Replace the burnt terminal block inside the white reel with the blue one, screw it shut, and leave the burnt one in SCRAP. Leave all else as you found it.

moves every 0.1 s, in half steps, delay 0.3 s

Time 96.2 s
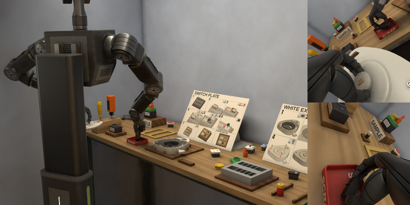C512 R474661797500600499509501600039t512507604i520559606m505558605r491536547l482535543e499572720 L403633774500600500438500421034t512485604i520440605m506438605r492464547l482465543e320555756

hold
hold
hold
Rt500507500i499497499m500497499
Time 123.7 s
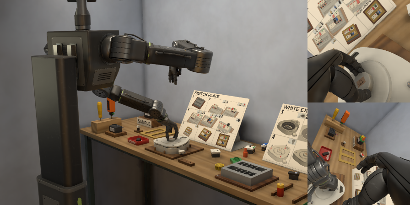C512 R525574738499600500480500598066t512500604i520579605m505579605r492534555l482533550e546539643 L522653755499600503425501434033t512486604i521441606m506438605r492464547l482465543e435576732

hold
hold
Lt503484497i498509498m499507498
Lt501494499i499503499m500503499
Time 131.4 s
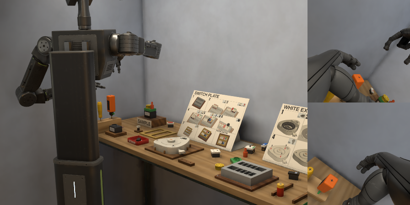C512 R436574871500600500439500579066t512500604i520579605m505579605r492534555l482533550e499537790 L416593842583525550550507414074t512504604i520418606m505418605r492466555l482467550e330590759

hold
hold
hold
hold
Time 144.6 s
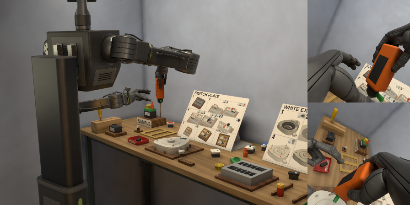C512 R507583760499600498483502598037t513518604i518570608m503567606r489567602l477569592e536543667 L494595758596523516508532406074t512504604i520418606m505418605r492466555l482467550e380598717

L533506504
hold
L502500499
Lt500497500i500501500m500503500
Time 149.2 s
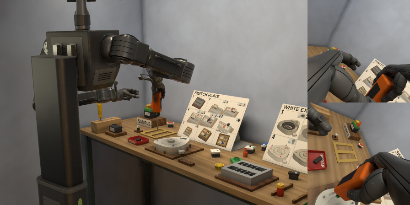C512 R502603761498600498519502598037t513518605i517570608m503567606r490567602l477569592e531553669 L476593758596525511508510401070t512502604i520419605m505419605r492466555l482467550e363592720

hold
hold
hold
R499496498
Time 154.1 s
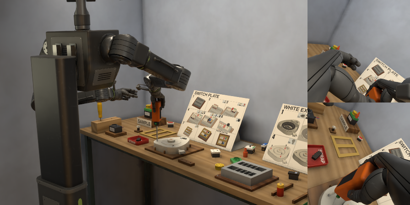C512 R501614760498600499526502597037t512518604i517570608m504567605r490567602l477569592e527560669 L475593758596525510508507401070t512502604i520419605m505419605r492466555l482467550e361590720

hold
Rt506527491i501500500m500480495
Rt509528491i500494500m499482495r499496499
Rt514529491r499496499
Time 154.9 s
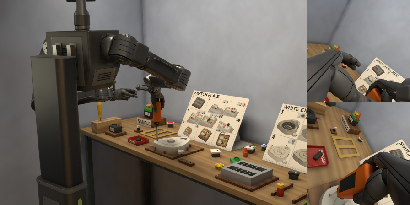C512 R500614760498600499524501597036t500519603i518566608m508569606r489568602l477569592e527561669 L475593758596525510508507401070t512502604i520419605m505419605r492466555l482467550e361590720

R504500495497492499500
R504498495497480499500e509486499
R505496497498470501500t523529489r500499500
R505496497500466500500i499496500m496476493r501500500
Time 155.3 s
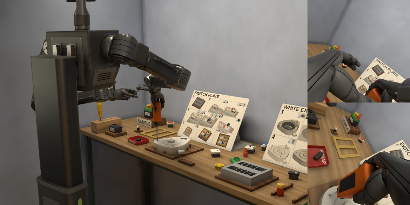C512 R500614760498600499523501597036t501519603i517567608m508569606r489567602l477569592e527560669 L475593758596525510508507401070t512502604i520419605m505419605r492466555l482467550e361590720

R502496496500464500500r501502500
R501496497500464500500
R499496498500464500500t515528489m498477493
R499496498500466500500
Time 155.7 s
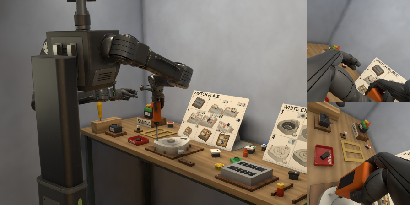C512 R501614760499600498506502600037t508519604i517568608m506570606r488566602l477569592e529558668 L475593758596525510508507401070t512502604i520419605m505419605r492466555l482467550e361590720

R501494497500474500500t511528490m499479494r501497500
R501494497500480500500t508527490m499481495r501495500
R500494496500486500500
R500492496500486500500t503527490r500501500
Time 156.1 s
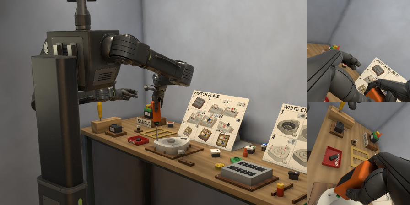C512 R501614760499600498480502598037t517519604i516569608m503567606r489568602l477569592e530556668 L475593758596525510508507401070t512502604i520419605m505419605r492466555l482467550e361590720

R500492496502486499500t502530489i501492498m501480494r500497500l500497500e501490506
R501492497502486499500
R501492497502484499500t500529490m501481495
R499492498500484500500t498529490r501497499
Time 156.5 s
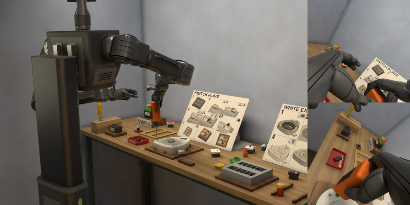C512 R501614760499600497469503595036t519519604i516569608m502566606r489566602l477569592e530555668 L475593758596525510508507401070t512502604i520419605m505419605r492466555l482467550e361590720

R499492498500484500500
R498492497500484500500t496529490i502491500r501499500
R500492496500484500500t495529489r501499500
R500494496500484500500
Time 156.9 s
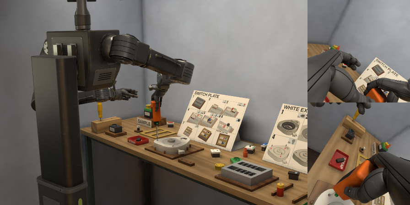C512 R502613760500600498461502592035t520519604i516569606m501565606r489564602l477566592e531554669 L475593758596525510508507401070t512502604i520419605m505419605r492466555l482467550e361590720

R501494497500488500500t494529489r501497499
R501494497
R501494497500496500500t493529489m503481494
hold
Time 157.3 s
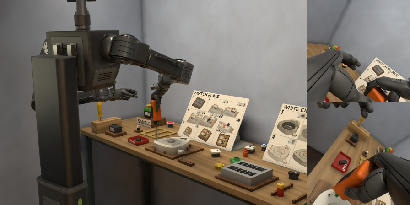C512 R502613760500600498451502587035t519519605i516569607m501566606r490565602l477566592e530554670 L475593758596525510508507401070t512502604i520419605m505419605r492466555l482467550e361590720

hold
R498496497
Rt496530489i501493499m501480493r500496500
hold
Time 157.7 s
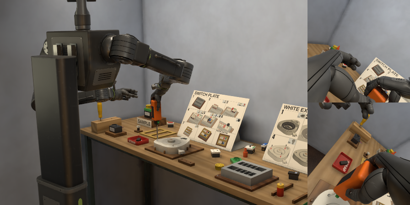C512 R502612760500600497449502586036t516518605i517568607m502566606r490566602l477566592e530554670 L475593758596525510508507401070t512502604i520419605m505419605r492466555l482467550e361590720

R500486496
R501470495500502500500
R509464488500510500500
R518472475500522500500
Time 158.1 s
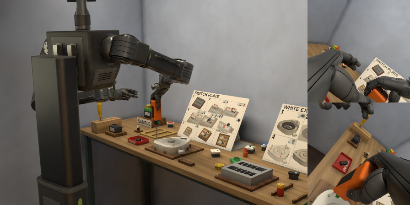C512 R502612760500600497449502586036t514518605i517568607m502566606r489566602l477566592e530554670 L475593758596525510508507401070t512502604i520419605m505419605r492466555l482467550e361590720

R524486462500532500500
R532494455500540500500e535490453
R534496452500544500500e532492453
R535496453500546500500e530494452
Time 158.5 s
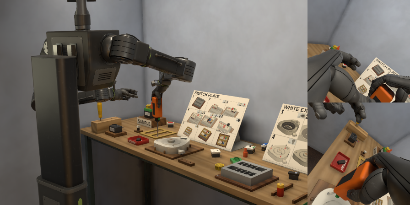C512 R504608757500600497456503590036t513518605i518568606m502566606r489567602l477566592e532552668 L475593758596525510508507401070t512502604i520419605m505419605r492466555l482467550e361590720

R534496452500544500500e525498452
R533498454500544500500
R534498452500544500500
R534500452500546500500
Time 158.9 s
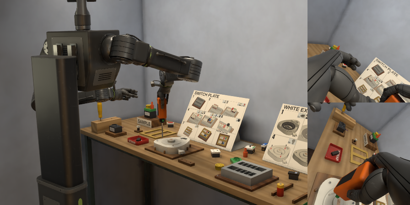C512 R509608750500600497481502598036t513518605i518568606m502566606r489567602l477566592e538551659 L475593758596525510508507401070t512502604i520419605m505419605r492466555l482467550e361590720

R533498454500544500500
R532500455499542498500
R529500462499536498500
R521504469500528500500
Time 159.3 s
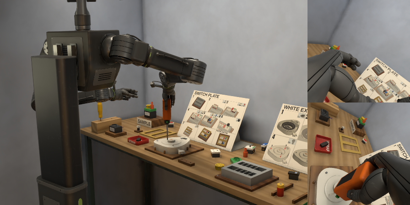C512 R515608743499600498504502600036t513518605i518568606m502566606r489567602l477566592e542552651 L475593758596525510508507401070t512502604i520419605m505419605r492466555l482467550e361590720

R513506478500518500500
hold
hold
Rt497530489i500494500m502479493r501495499
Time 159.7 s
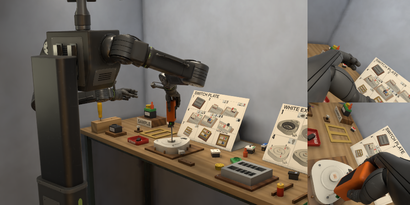C512 R520609736498600498528502596036t513518605i518568606m502566606r489567602l477566592e543553645 L475593758596525510508507401070t512502604i520419605m505419605r492466555l482467550e361590720

hold
hold
hold
R500506500
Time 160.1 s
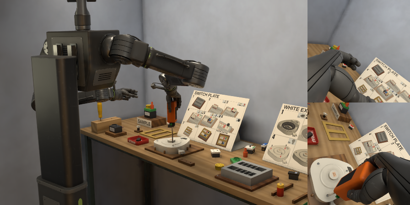C512 R521609735499600498530502595036t513518605i518568607m502566606r489567602l477566592e543554644 L475593758596525510508507401070t512502604i520419605m505419605r492466555l482467550e361590720

R498514501
R498518501
R498516501
R500510500t500530489m501478492r500495499
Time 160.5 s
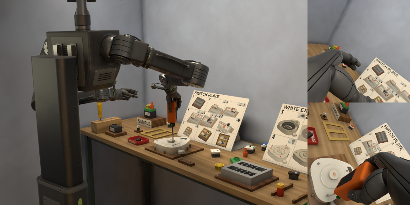C512 R521610735499600498530502595036t511518605i518567607m503567606r490567602l477566592e543554644 L475593758596525510508507401070t512502604i520419605m505419605r492466555l482467550e361590720

hold
R498504497
R496506498
R498506497
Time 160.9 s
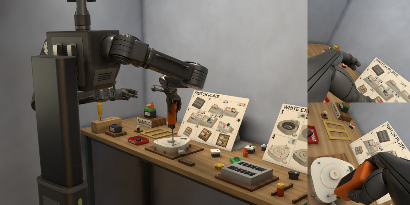C512 R521612736499600498530502595036t511518605i518567607m504567606r489567602l477566592e542556644 L475593758596525510508507401070t512502604i520419605m505419605r492466555l482467550e361590720

R500508496
R500510496t501531489
R501514497
R501516497
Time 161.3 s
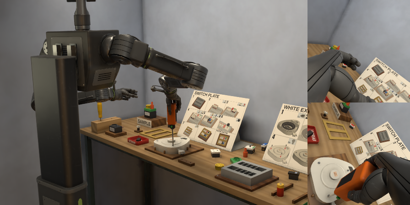C512 R521612736499600498530502595036t511518604i518567607m504566606r489567602l477566592e542556644 L475593758596525510508507401070t512502604i520419605m505419605r492466555l482467550e361590720

R501518497
R500518496 L500500500
R498518497t502531490
hold
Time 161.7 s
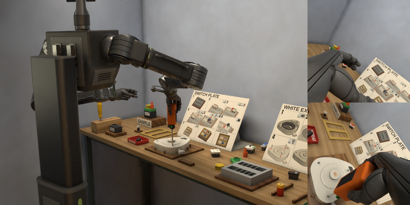C512 R521613736499600498530502595036t511518604i518567607m504566606r489567602l477566592e542556644 L475593757596525510508507401070t512502604i520419605m505419605r492466555l482467550e361590720

hold
hold
hold
hold
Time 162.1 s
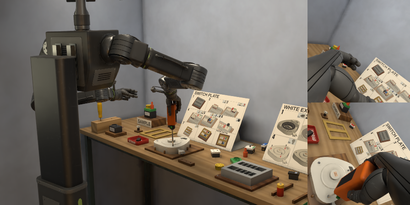C512 R521613736499600498530502595036t512518605i518567607m504566606r489566602l477566592e542556645 L475593758596525510508507401070t512502604i520419605m505419605r492466555l482467550e361590721

hold
Rt502531489m500479493
hold
hold
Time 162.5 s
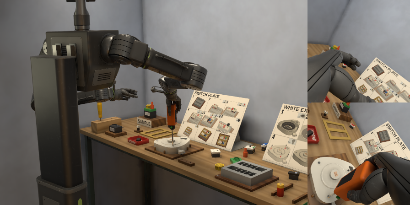C512 R521614736499600498530502595036t512518605i518567607m504566606r489566602l477566592e542556645 L475593758596525510508507401070t512502604i520419605m505419605r492466555l482467550e361590720

hold
hold
hold
hold
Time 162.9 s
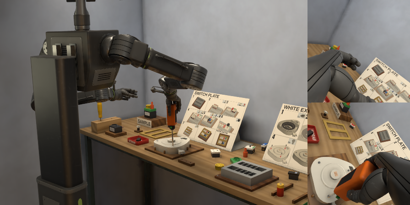C512 R521614736499600498530502595036t513518604i518567607m503566606r489566602l477566592e542556645 L475593758596525510508507401070t512502604i520419605m505419605r492466555l482467550e361590720

hold
hold
hold
hold
